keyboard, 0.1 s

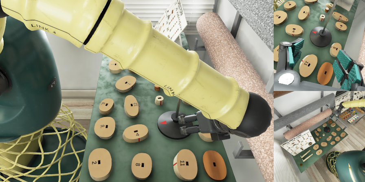R 180 507 436, -14 79 59, 98 1 22, 84. Base. Camera 698, 0 66 75, 100 -1 0

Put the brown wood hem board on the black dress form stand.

> d15 f13 s4 i2 e4 j1
